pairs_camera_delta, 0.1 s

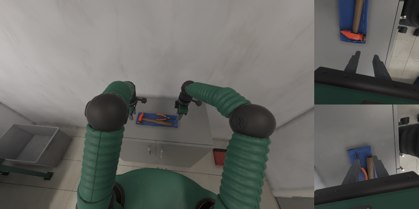R 144 74 783, -5 60 80, -7 80 -60, 36. L -164 74 785, -8 59 80, -24 77 -59, 36. Base. Head 8 52. Camera 1611, 0 -61 -79

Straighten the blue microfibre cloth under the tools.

R: position x=+10 y=+2 z=-15 rotation rx=-0.5 ry=+0.0 rz=-0.1 | L: position x=-12 y=+0 z=-13 rotation rx=-0.4 ry=-0.2 rz=+0.1 | base forward=+0 left=+0 turn_left=+0.0
